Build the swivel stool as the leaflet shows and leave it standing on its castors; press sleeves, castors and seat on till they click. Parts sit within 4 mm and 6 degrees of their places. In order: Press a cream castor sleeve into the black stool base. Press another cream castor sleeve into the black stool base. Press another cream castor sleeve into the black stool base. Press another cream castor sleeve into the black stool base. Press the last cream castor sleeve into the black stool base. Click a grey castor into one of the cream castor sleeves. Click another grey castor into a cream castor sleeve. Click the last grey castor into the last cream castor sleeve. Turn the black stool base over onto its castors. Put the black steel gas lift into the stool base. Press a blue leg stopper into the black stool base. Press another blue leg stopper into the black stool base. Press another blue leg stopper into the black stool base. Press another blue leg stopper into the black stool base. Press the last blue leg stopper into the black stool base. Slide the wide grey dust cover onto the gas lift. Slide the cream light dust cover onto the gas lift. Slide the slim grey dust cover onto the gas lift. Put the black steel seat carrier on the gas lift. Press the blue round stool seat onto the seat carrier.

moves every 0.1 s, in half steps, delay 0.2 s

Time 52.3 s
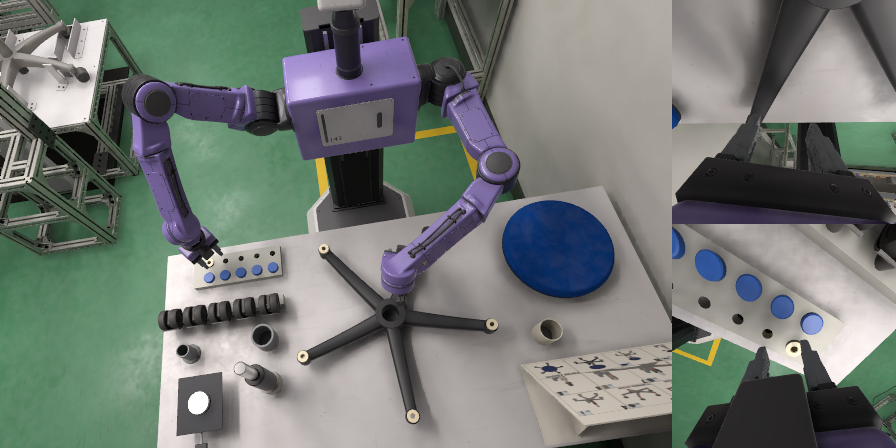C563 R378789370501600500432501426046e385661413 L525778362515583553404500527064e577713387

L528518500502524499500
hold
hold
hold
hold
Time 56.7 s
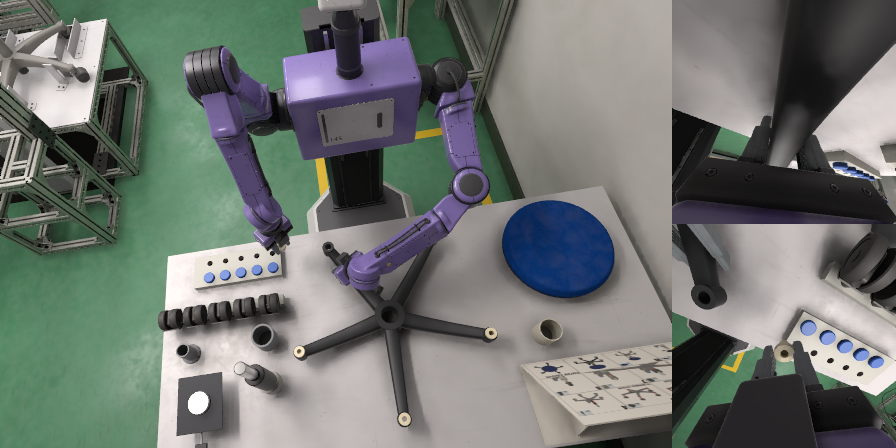C563 R439774372499600500430499429028e428644409 L476798365463583542426501433036e564732388

R623500504 L497500499498500501500
R595506503499502496500 L498500501
R565514504
R537512501
R517508500
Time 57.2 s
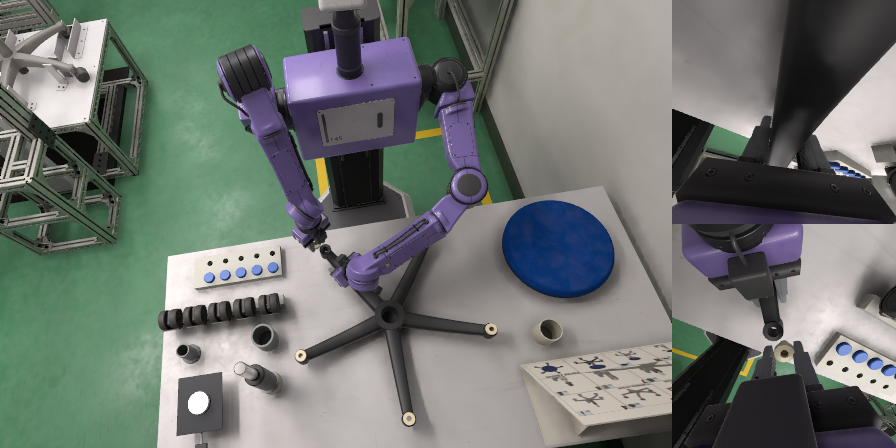C563 R463774373499600500428499430028e443645408 L475798364462583541428501431036e563732388

hold
hold
hold
hold
hold
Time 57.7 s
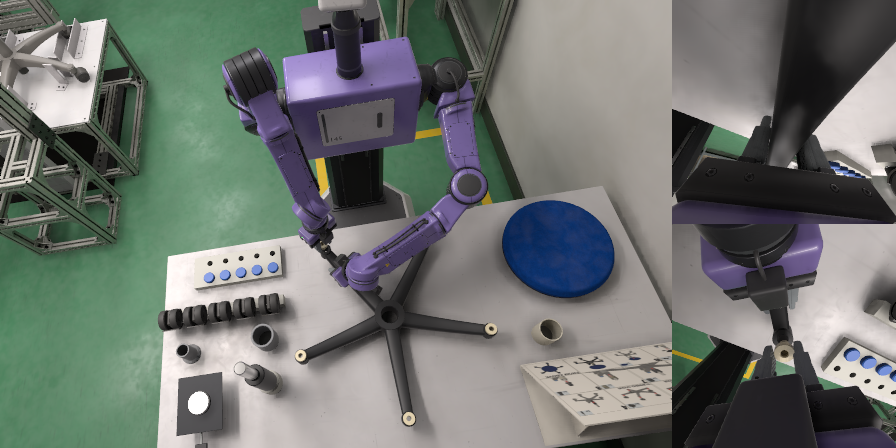C563 R466775373500600500428500431028e446646407 L475798364462583541428501431036e563732388

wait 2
R500502500
R502506499
R504510500
R506512500
R506514500
R504514499
R502514499
